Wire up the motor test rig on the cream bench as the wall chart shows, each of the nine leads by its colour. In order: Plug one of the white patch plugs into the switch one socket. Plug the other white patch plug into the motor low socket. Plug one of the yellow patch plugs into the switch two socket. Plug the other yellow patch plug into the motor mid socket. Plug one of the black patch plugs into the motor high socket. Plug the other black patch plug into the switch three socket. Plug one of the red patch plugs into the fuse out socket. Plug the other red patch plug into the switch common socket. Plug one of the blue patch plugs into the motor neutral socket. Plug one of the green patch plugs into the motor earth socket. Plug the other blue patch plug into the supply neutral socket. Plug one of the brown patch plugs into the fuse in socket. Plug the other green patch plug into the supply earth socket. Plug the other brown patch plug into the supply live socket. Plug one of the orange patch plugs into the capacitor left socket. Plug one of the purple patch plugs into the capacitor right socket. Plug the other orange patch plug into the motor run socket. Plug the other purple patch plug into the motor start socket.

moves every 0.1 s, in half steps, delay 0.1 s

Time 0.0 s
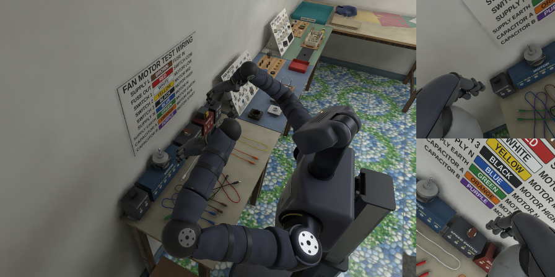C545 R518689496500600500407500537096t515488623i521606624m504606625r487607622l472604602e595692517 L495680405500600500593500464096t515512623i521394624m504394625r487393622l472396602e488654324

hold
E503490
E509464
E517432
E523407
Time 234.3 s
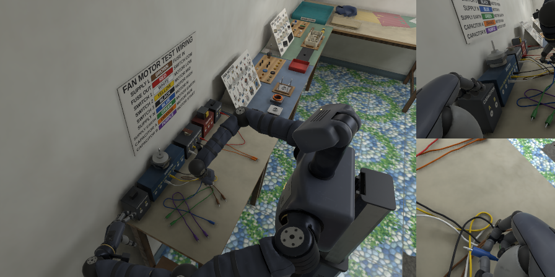C545 R495774461457583535590539519001t518534606i519556608m507545563r490543556l478542551e543698488 L431753378536580548513547413096t515512623i521394624m504394625r487393622l472396602e488712318

R483498525500466503500
R481502524499466501500
R478504524499466501500
R475506524499466501500
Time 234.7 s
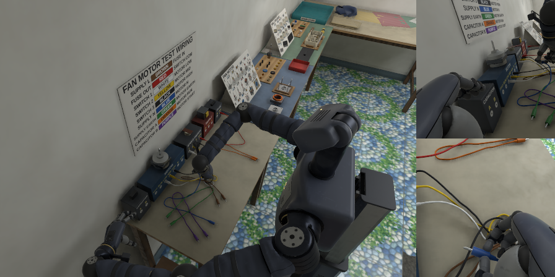C545 R491774466448583521582541541001t518534606i519556608m507545563r490543556l478542551e547695492 L431753378536580548513547413096t515512623i521394624m504394625r487393622l472396602e488712318

R475510526500466500500
R474514525501466501500
R473514523500466503500
R473514523499466501500
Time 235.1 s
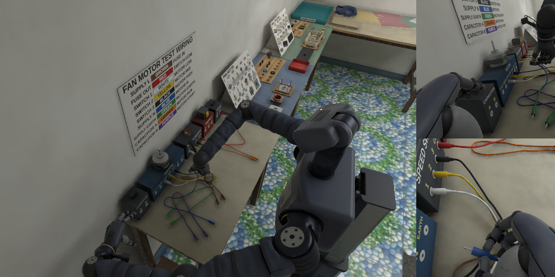C545 R485777471444582507568541561001t518534606i519556608m507545563r490543556l478542551e549694495 L431753378536580548513547413096t515512623i521394624m504394625r487393622l472396602e488712318

R473514523500466500500
R476514521500470500500t501504498
R478512518500476500500
R483510514500482500500
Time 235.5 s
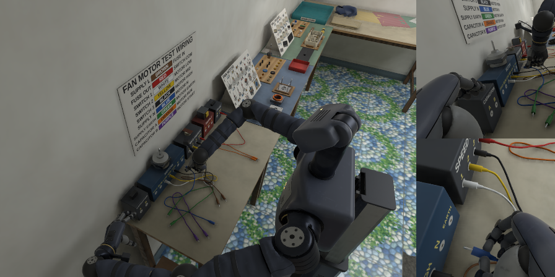C545 R479780475443582492551542576001t518534606i519556608m507545563r490543556l478542551e551694497 L431753378536580548513547413096t515512623i521394624m504394625r487393622l472396602e488712318

R487506510500488500500
R494502503500494500500
hold
R500500500
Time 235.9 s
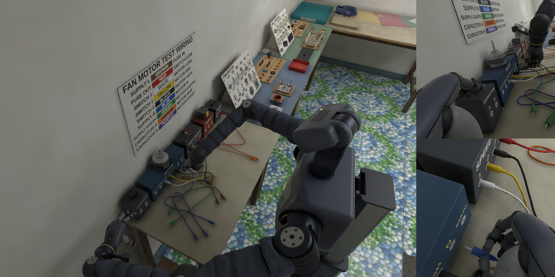C545 R476782477445582487543542580001t518534606i519556608m507545563r490543556l478542551e552695497 L431753378536580548513547413096t515512623i521394624m504394625r487393622l472396602e488712318

hold
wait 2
R496498498499500499500
R492498500497500497500
R490498501496500496500
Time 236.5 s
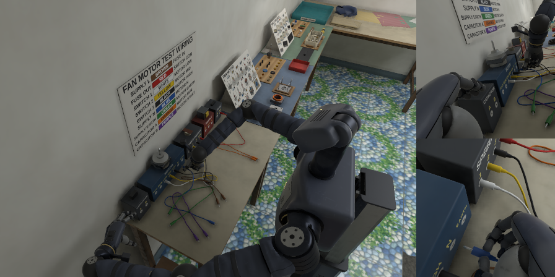C545 R476782477445582487543542580001t518534606i519556608m507545563r490543556l478542551e551695497 L431753378536580548513547413096t515512623i521394624m504394625r487393622l472396602e488712318

R490498501497500494500
hold
hold
R500500500
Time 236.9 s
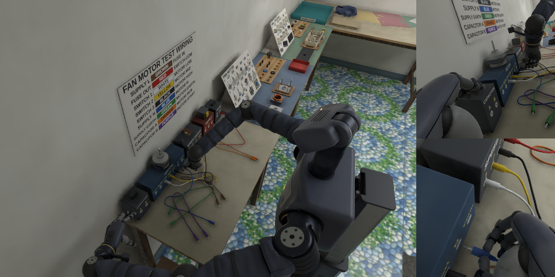C545 R474781477448584485545542579001t518534606i519556608m507545563r490543556l478542551e550695495 L431753378536580548513547413096t515512623i521394624m504394625r487393622l472396602e488712318

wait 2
R499500501
hold
R496500501
R496500501
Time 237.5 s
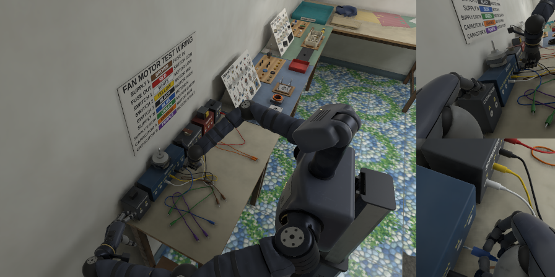C545 R473781477448584485544542579001t518534606i519556608m507545563r490543556l478542551e550695495 L431753378536580548513547413096t515512623i521394624m504394625r487393622l472396602e488712318

R497500503
R497500503
R497500503
R497500503
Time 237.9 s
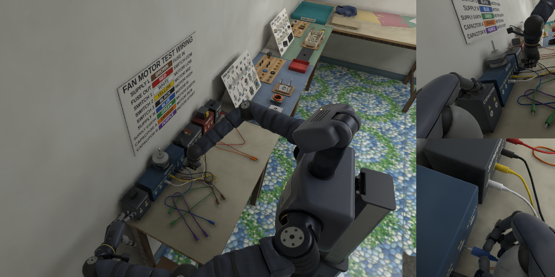C545 R473781478448584485544542579001t518534606i519556608m507545563r490543556l478542551e550695495 L431753378536580548513547413096t515512623i521394624m504394625r487393622l472396602e488712318

R496500504
hold
R496500501
R497498503
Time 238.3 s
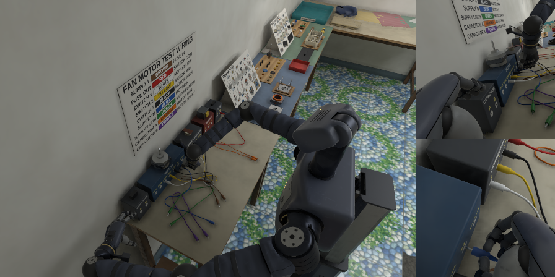C545 R472782478448584485544542579001t518534606i519556608m507545563r490543556l478542551e549695495 L431753378536580548513547413096t515512623i521394624m504394625r487393622l472396602e488712318

R497498503
R496498504
hold
R496500501
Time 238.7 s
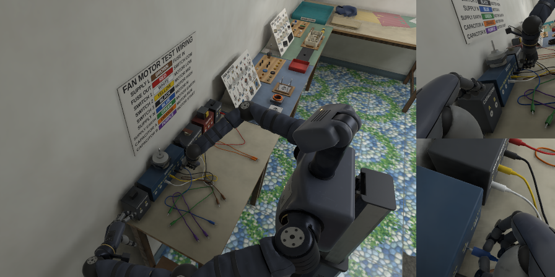C545 R471781479448584485544542579001t518534606i519556608m507545563r490543556l478542551e549695494 L431753378536580548513547413096t515512623i521394624m504394625r487393622l472396602e488712318

R496500501
R500500500
hold
hold
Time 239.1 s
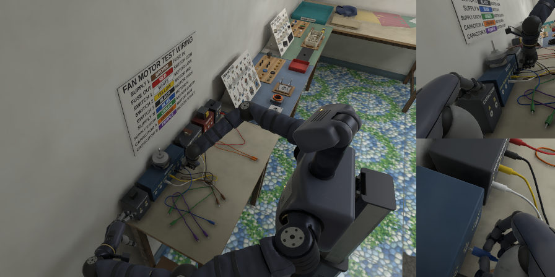C545 R471781478448584485544542579001t518534606i519556608m507545563r490543556l478542551e549695494 L431753378536580548513547413096t515512623i521394624m504394625r487393622l472396602e488712318

hold
hold
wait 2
R499500501t502510495i502490494m500499502r500499501l501499501
Rt503517491i503484489
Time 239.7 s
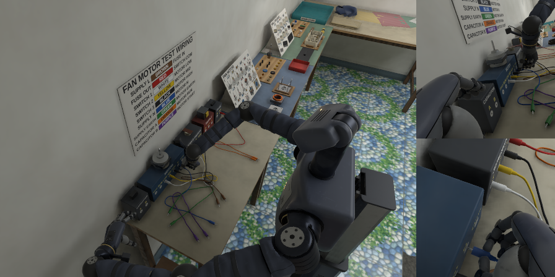C545 R471781478448584485544542579001t518534606i520556608m507545563r490543556l478542551e549695494 L431753378536580548513547413096t515512623i521394624m504394625r487393622l472396602e488712318

Rt503520488i502481485m500500501
R496498501t503521488i500479484m500500499
R499500501t503517491i502483488m500501498r499501499l500501499
R499500501t503512494i502488492m500501498r499501498
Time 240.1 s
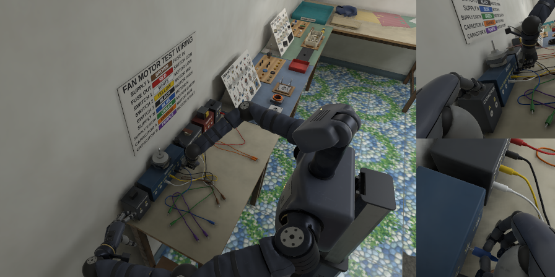C545 R471781479448584485544542579000t517535606i519555608m507545564r490542557l479541551e549695494 L431753378536580548513547413096t515512623i521394624m504394625r487393622l472396602e488712318

R497500503t503510496i502490494
R493500504t503512494i502488492
R490500504t504514493i502486490
R490500504t504516491i502484489
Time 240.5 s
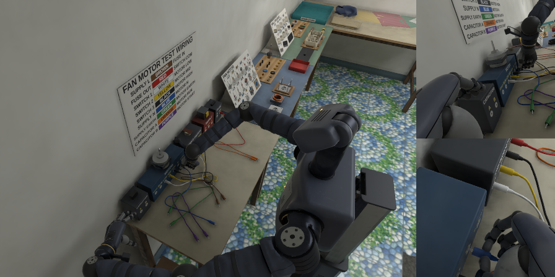C545 R470781479448584485545542579001t517535606i519555608m506546562r489543555l478542550e549696494 L431753378536580548513547413096t515512623i521394624m504394625r487393622l472396602e488712318

R490500504t504518490i504483488r500500501
R489500505t505520488i505481486
R486500508t505521488m500499501
R486500508
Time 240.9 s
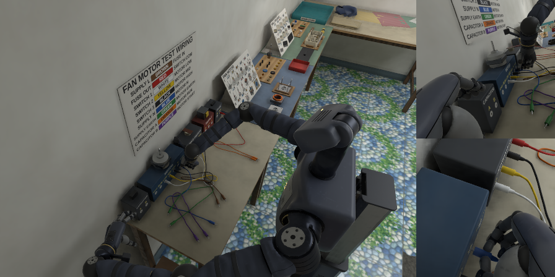C545 R470781479448584485545542579000t517535606i519555608m507546562r490543556l478542550e548696493 L431753378536580548513547413096t515512623i521394624m504394625r487393622l472396602e488712318

R484500510
R481500510
R481500510
R484502510
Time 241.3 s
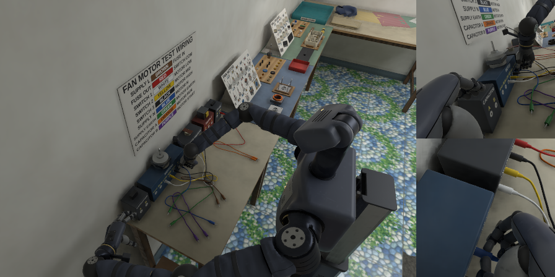C545 R468781480448584485545542579000t516535606i519555608m507545563r490543556l478542550e548696493 L431753378536580548513547413096t515512623i521394624m504394625r487393622l472396602e488712318

R483502511
R480500511t504521488
hold
R480502511
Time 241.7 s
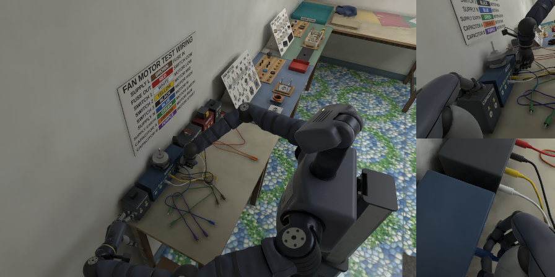C545 R468781480448584485545542579000t515536605i519556608m507545563r490543556l478542550e547696492 L432753378536580548513547413096t515512623i521394624m504394625r487393622l472396602e488712318

hold
R483502508
hold
R484502507
R489502505
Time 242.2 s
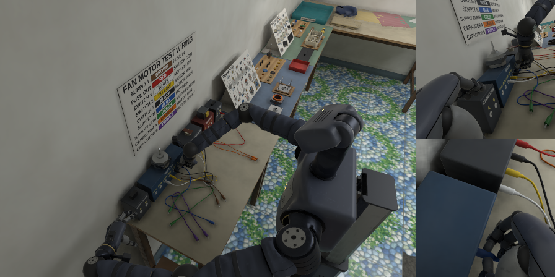C545 R468781480448584485545542579000t513536605i519556608m507545563r490543556l478542550e547696492 L432753378536580548513547413096t515512623i521394624m504394625r487393622l472396602e488712318

R490502504
R494502503
R497502500
R500502497
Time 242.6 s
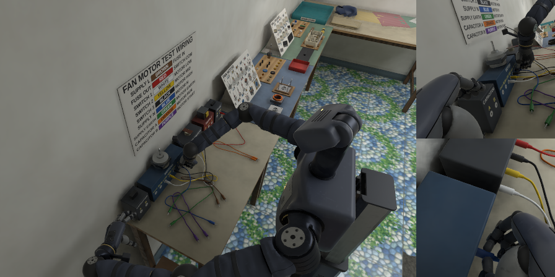C545 R468781480448584485545542579000t514536605i519556608m507545563r490543556l478542550e547696493 L431753378536580548513547413096t515512623i521394624m504394625r487393622l472396602e488712318

R503500497
R506500494
R506500494t505518489i504482487r500500499
Rt504516491i504484489m500501499
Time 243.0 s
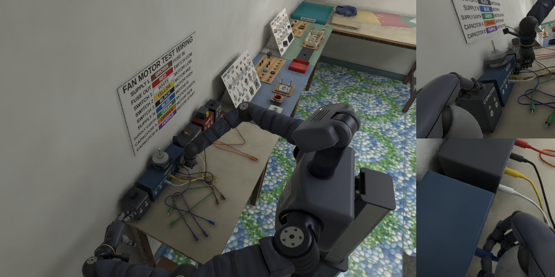C545 R468781480448584485545542579000t515536606i519556609m507545563r490543556l478542550e548696493 L431753378536580548514547413096t515512623i521394624m504394625r487393622l472396602e488712318

Rt504518489i504482487
Rt504520488i504481486
Rt504521487i505480485
hold
R501498499m500499501
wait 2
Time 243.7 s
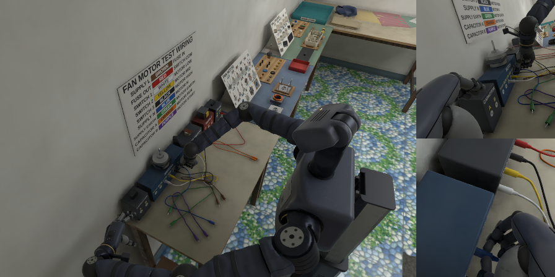C545 R468781480448584485545542579000t515536606i518556609m507545562r490543555l478542550e548696493 L431753378536580548513547413096t515512623i521394624m504394625r487393622l472396602e488712318

hold
hold
R500498500
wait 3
Rt502514492i503486491
Rt501503498i501496498
Rt500499500i500501500
R501500499t500497500i499502500
Rt500496501i499503499
Rt500495500i499506499m500500501r500500501l500499501
